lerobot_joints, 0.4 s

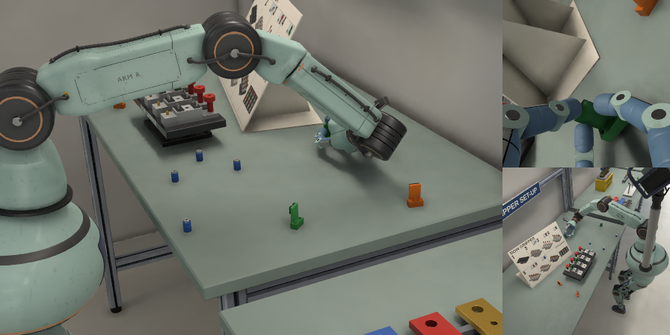R joints 12 66 60 73 86 45, 625 97 41, 7 96 -29, 0 -29 -96, 17, tips 0 -13 144, 16 7 145, -17 7 145. Torso joints 285. Base. Camera -128 -1337 724, 33 84 -43, 92 -39 -6
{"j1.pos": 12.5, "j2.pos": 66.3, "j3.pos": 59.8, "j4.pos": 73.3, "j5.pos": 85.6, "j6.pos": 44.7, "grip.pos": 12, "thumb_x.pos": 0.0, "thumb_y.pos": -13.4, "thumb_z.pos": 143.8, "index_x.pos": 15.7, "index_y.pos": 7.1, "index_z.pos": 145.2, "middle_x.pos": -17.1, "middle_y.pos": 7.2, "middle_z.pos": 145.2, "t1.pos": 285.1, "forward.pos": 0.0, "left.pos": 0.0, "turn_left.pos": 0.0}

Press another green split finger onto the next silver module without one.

{"j1.pos": 12.5, "j2.pos": 66.7, "j3.pos": 59.5, "j4.pos": 73.3, "j5.pos": 85.6, "j6.pos": 44.6, "grip.pos": 1, "thumb_x.pos": 0.0, "thumb_y.pos": -12.4, "thumb_z.pos": 143.8, "index_x.pos": 5.8, "index_y.pos": 5.7, "index_z.pos": 141.2, "middle_x.pos": -7.1, "middle_y.pos": 6.2, "middle_z.pos": 141.2, "t1.pos": 285.1, "forward.pos": 0.1, "left.pos": 0.2, "turn_left.pos": 0.0}
